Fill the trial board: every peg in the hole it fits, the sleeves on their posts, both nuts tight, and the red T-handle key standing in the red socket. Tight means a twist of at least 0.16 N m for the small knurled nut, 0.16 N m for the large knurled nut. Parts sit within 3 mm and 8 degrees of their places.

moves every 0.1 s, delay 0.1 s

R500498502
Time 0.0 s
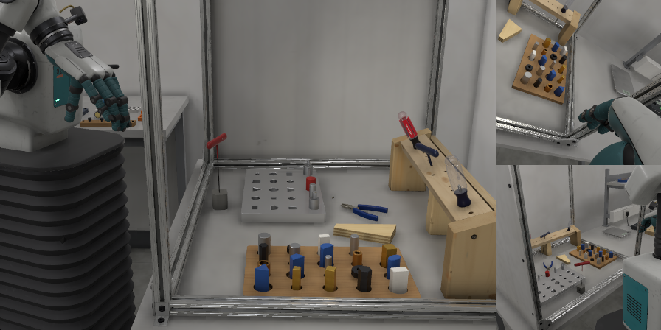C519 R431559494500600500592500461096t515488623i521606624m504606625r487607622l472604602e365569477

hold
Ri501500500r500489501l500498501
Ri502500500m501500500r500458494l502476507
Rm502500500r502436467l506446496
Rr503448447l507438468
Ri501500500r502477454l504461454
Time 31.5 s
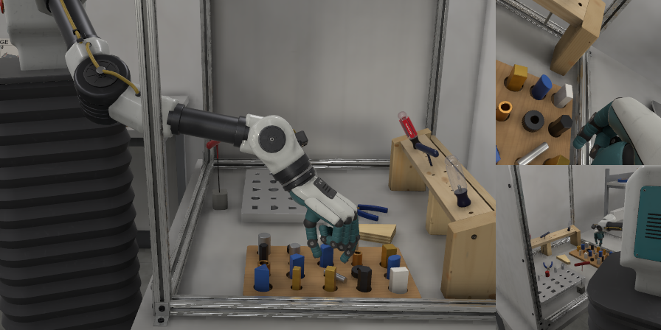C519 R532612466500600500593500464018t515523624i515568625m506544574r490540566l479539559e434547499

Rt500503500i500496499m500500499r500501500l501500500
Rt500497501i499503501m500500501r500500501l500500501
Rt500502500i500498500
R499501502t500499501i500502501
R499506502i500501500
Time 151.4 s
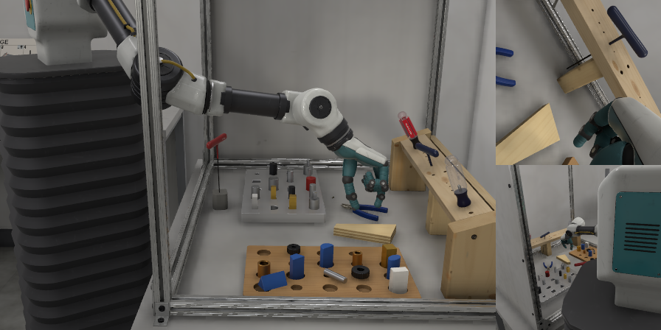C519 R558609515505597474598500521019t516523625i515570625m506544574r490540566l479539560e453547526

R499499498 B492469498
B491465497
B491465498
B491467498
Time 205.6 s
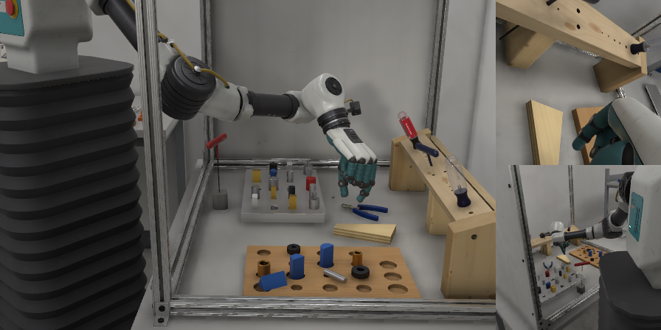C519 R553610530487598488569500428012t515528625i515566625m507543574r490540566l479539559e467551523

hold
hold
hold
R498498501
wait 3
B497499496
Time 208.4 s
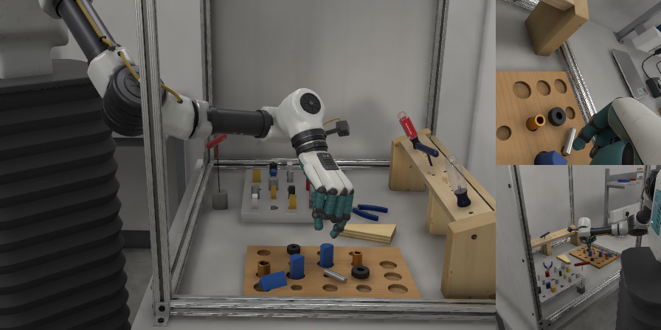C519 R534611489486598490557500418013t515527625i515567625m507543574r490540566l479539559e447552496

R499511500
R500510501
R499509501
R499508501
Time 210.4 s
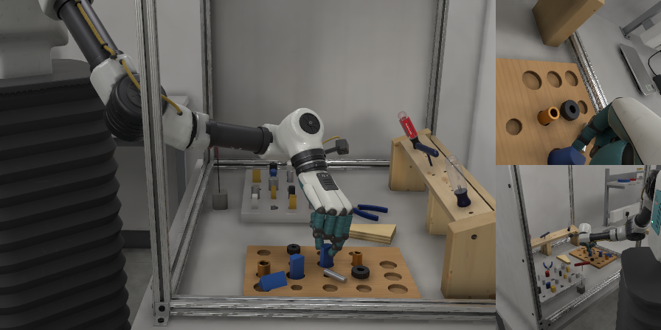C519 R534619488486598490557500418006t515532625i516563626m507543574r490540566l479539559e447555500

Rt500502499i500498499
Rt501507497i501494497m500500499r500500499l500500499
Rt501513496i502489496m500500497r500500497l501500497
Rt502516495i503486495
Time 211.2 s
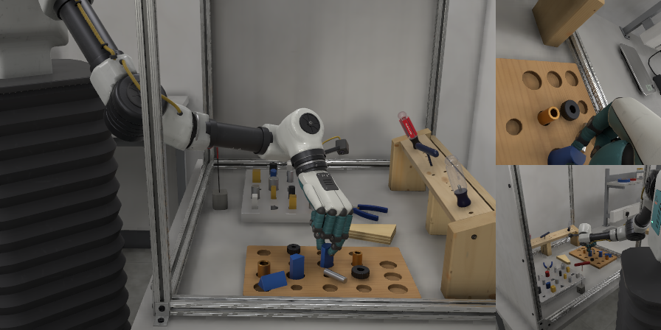C519 R534619488486598490557500418002t514535624i516561625m507543570r490540562l479539555e447555500

Rt503513495m500500497r500500497l500500498
hold
R499496500m500500497r500501497l500500498
R499492501
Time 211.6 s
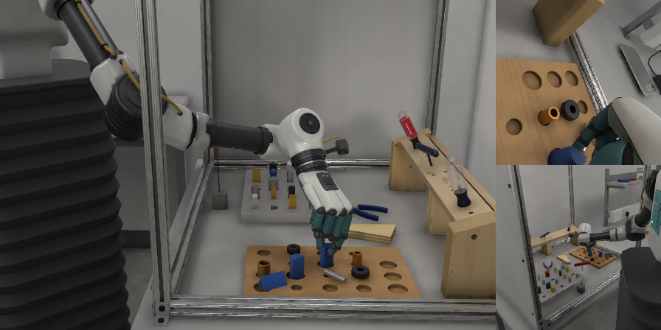C519 R534619488486598490557500418003t515534624i516560625m507543567r490540559l479540553e447555500

R500488501
R500487501t501514496m500501498r499501499l500501499
R499488500
R499488500
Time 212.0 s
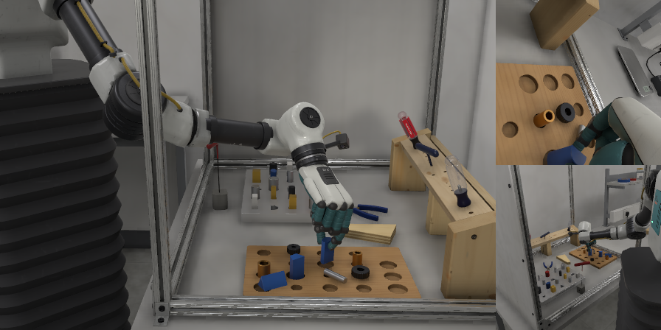C519 R534615488486598490557500418003t515534624i516560625m507544564r490541557l479540552e447553497

R499491501m500501499r500501499l500501499
hold
R499497501
hold
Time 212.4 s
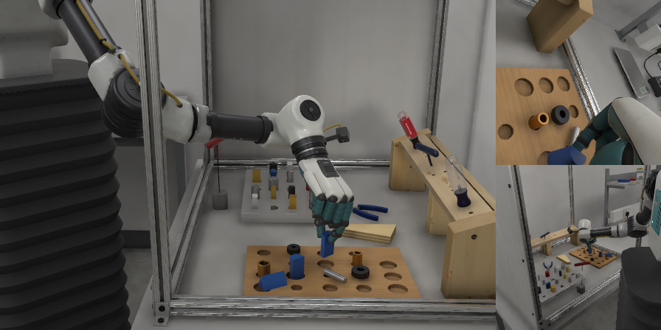C519 R534613488486598490557500418003t515534624i516560625m507545563r490542556l478542551e447552496

hold
R500490500
R500483501
R499479503500497500500
R498481507500493500500
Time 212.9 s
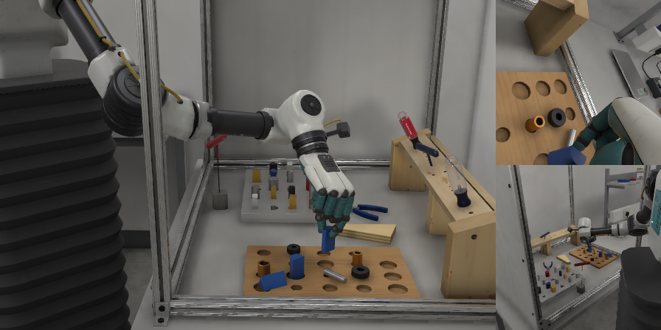C519 R534609488486598490557500418003t515534624i516560625m507545563r490542556l478542551e447549492

R498487511500488500500
R498494514500485501500
R498498516500484501500
R498498517500483500500
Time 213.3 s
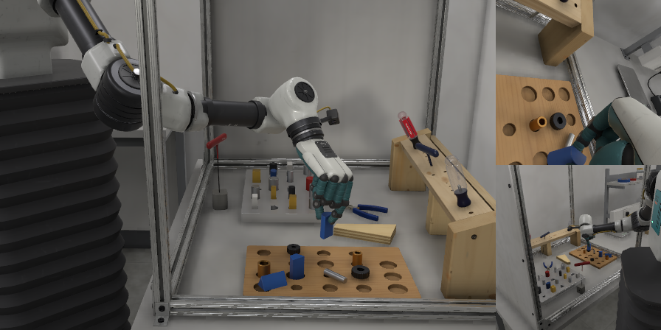C519 R534605493487598487571500430003t515534624i516560625m507545563r490542556l478542551e445547488

R498498517500482500500
R498499517500481500500
R499499517501482500500
R499499517501482500500
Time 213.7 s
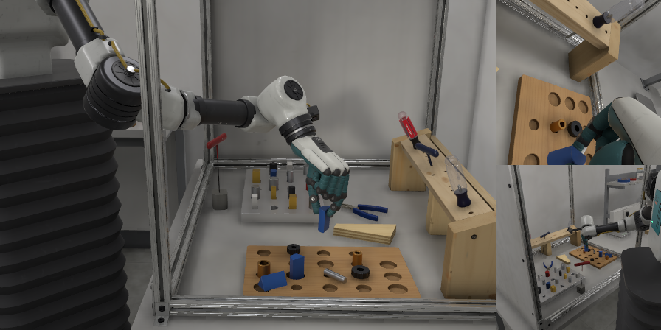C519 R533605500491598484587500451003t515534624i516560625m507545563r490542556l478542551e443545484

R499498517500482500500
R498498517500482500500
R498497517500482499500
R498498517500482500500
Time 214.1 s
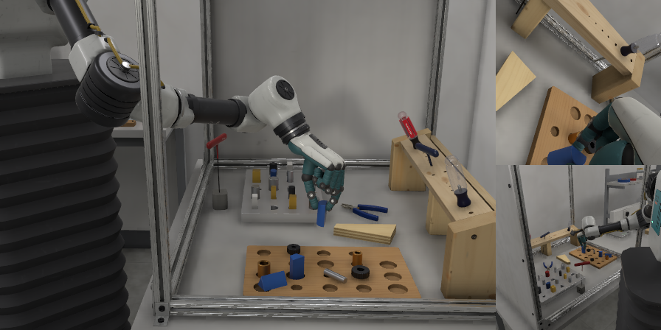C519 R533605506495598483597500475003t515534624i516560625m507545563r490542556l478542551e441542481

R499498517501482500500
R499498516501482500500
R498498516500482500500
R498499517500482500500
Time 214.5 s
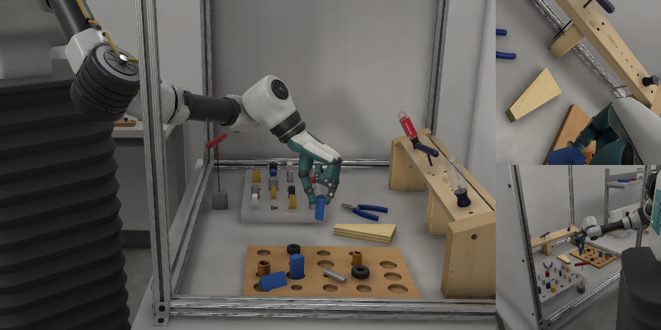C519 R533605513500598482600500502003t515534624i516560625m507545563r490542556l478542551e441539478

R498499517500482500500
R498499516500482500500
R498499516501482500500
R499499517501482500500
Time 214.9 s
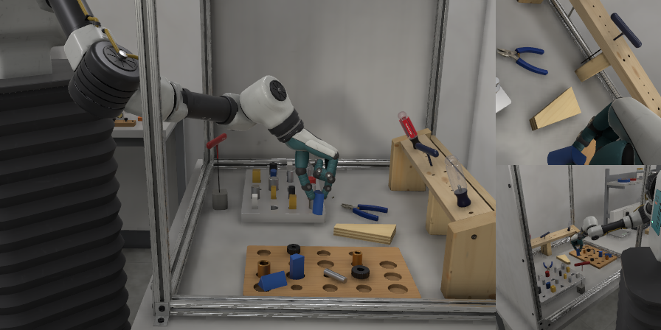C519 R533605520505598483596500528003t515534624i516560625m507545563r490542556l478542551e441538478

R499498517500482500500
R499498517500482500500
R498498516500482500500
R498498516500482500500
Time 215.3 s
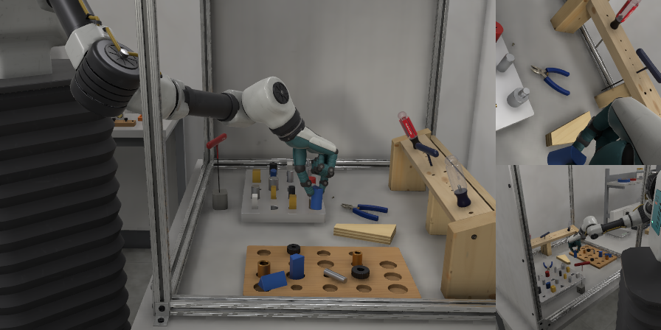C519 R532605526509598485585500552003t515534624i516560625m507545563r490542556l478542551e442538478

R499498517501482500500
R499498517501483500500
R498498516500482500500
R498498516500482500500
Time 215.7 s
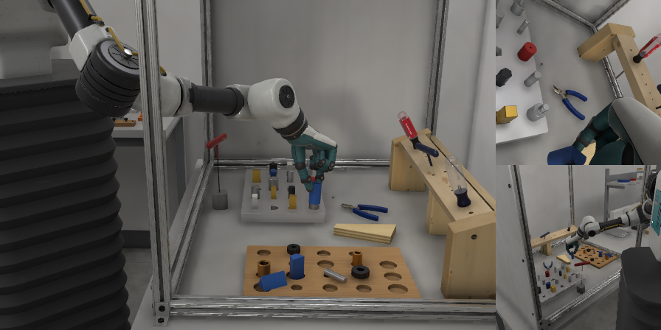C519 R532605533513598488569500572003t515534624i516560625m507545563r490542556l478542551e444539480

R498499516500482500500t503514496r500501500
R498498516500482500500
R498498516500482500500
R499497516500482500500
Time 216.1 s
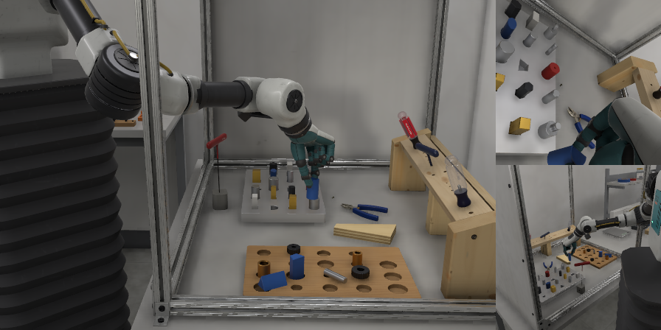C519 R532605540516598492548500588003t516534624i516560625m507545563r490543556l478542551e447541484

R499498516500482500500
R498498515500483500500
R498498514500484500500
R497498511500486500500
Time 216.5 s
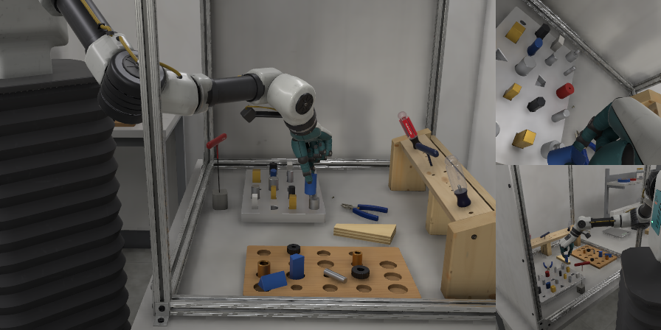C519 R532605546517598496524500597003t516534624i516560625m507545563r490543556l478542551e450545489

R495498506500487500500
R492498502500487501500
R489498498501487501500
R487498496501486500500
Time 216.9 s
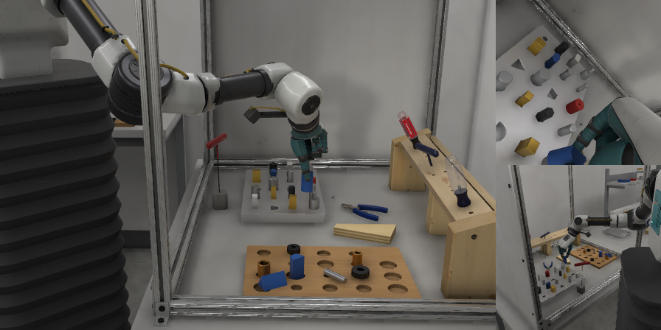C519 R529604548517599500505500600003t516534624i516560625m507545563r490543556l478542551e451544490

R485499494500484500500
R483499494500482501500
R483499493501482501500
R483499493501482501500t500514495
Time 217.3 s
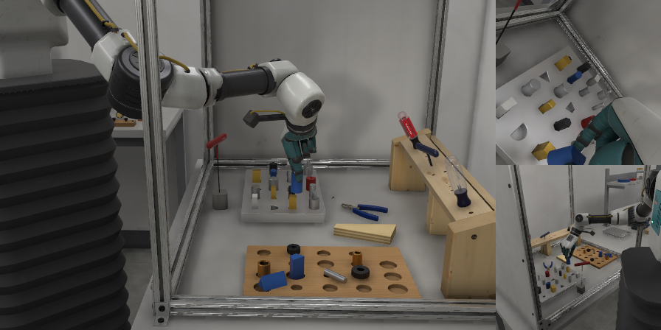C519 R523605546517599504481499598003t516534624i516560625m507545563r490543556l478542551e452540488

R483498493500482500500
R483498494500482500500
R482498494501482501500
R483498494501482501500
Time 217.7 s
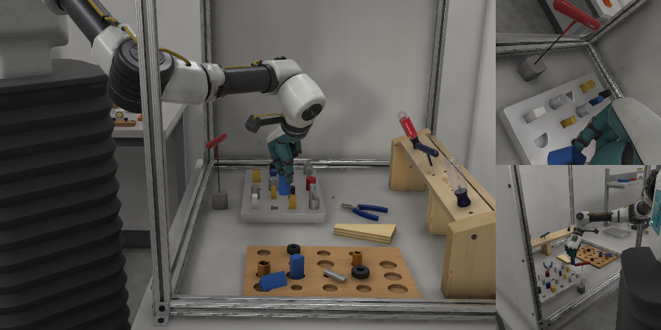C519 R516605543515598509456498590003t515535624i516560625m507545563r490543556l478542551e453538486

R483498494500482501500
R484499494500483501500
R483499494500482501500
R483499494500482500500
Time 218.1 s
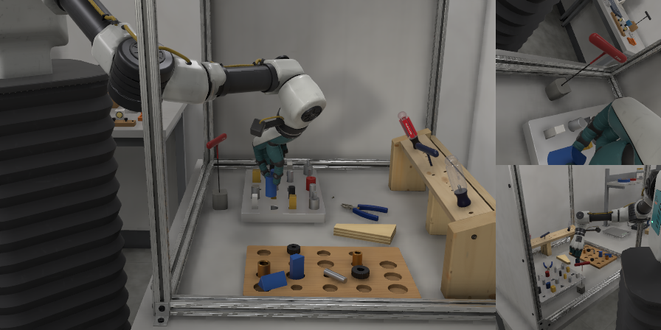C519 R509605540511598514434497575003t515535624i516560625m507545563r490543556l478542551e453538486

R483498494500482500500
R483498494500482500500
R484499495500482501500
R484499495500483501500
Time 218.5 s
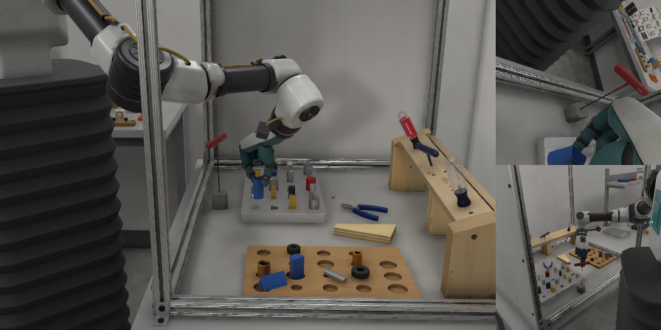C519 R502605538507598517417497555003t515535624i516560625m507545563r490543556l478542551e452539487

R486498496500485500500
R488498496500487500500
R491499497500491500500
R493499499500494501500
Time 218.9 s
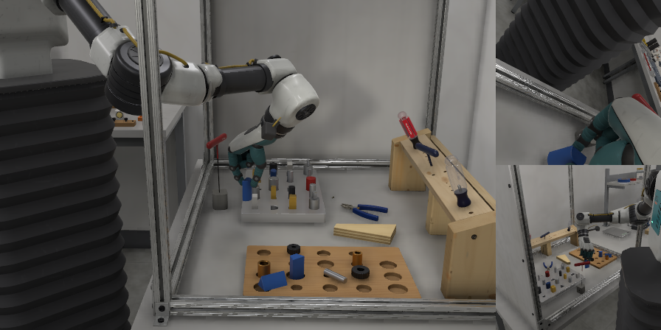C519 R497605536503598518407496537003t515535624i516560625m507545563r490543556l478542551e451540486

hold
R499498501500499500500
hold
hold
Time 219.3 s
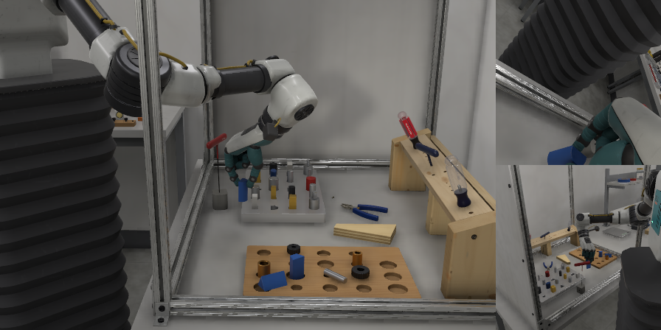C519 R496605536502598518406496533003t515535624i516560625m507545563r490543556l478542551e451540487

Rt502514496 B500499501
B499494510
B499485527
B500475544
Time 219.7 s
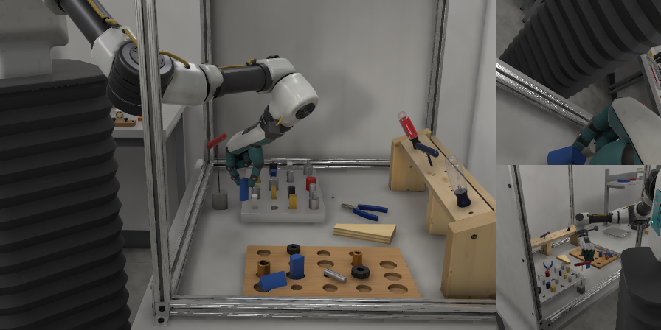C519 R498604538502598518405496530003t515535624i516560625m507545563r490543556l478542551e456540487

B500469555
B500465560
B500467557
B499473548
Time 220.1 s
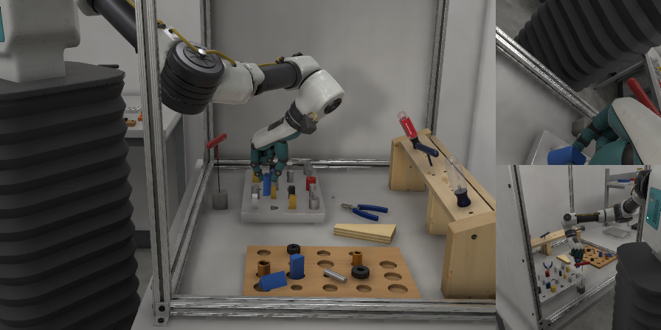C519 R512605547498598519401495513003t515535624i516560625m507545563r490543556l478542551e478540491

R496497503 B499483532
B500493514
hold
hold
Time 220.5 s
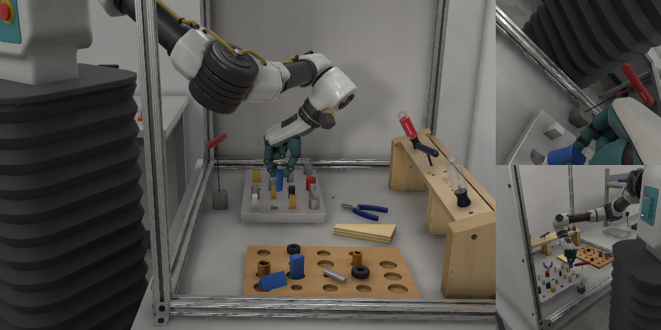C519 R515605552497598518400496507003t515535624i516560625m507545563r490543556l478542551e485540493

hold
hold
hold
hold
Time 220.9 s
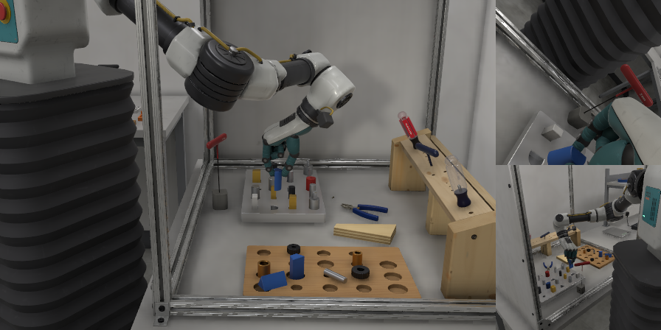C519 R515605552497598518400496508003t515535624i516560625m507545563r490543556l478542551e485540493

hold
hold
hold
R498499500
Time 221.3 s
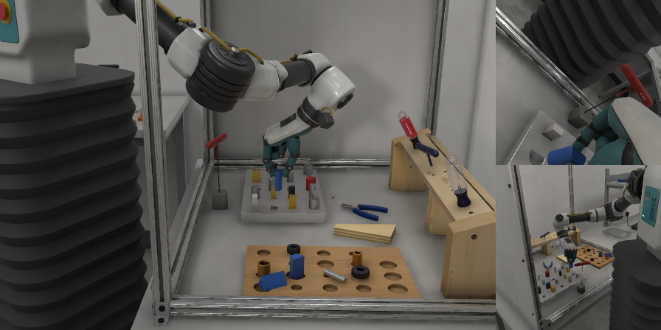C519 R515605552497598518400496508003t515535624i516560625m507545563r490543556l478542551e485540493

R494504499500500499500
R491509498500500498500
R492513498500500498500
R495514499
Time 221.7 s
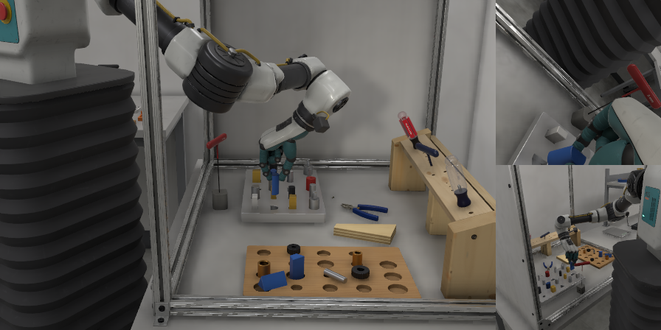C519 R513608551499598518400498508003t515535624i516560625m507545563r490543556l478542551e483541492

R498514500
R499512500
R500506501
R500501501
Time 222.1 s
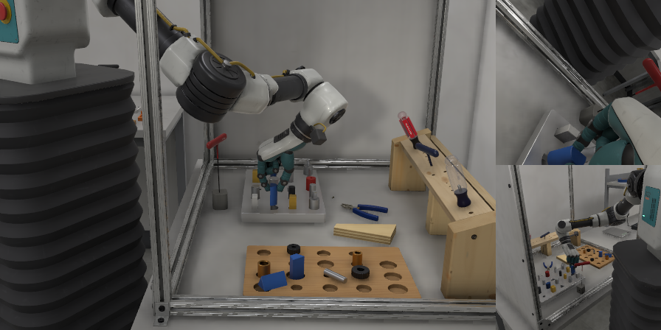C519 R513614551499598518400498507003t515535624i516560625m507545563r490543556l478542551e481545494

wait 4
R499499501
hold
hold
hold
R500500500
R500501500
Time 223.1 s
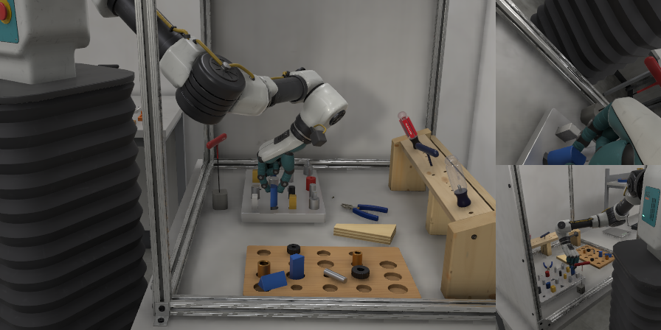C519 R513614551499598518400498508003t515535624i516560625m507545563r490543556l478542551e481546494

R500502501499500499500
R499502501
R499503500
R499504500
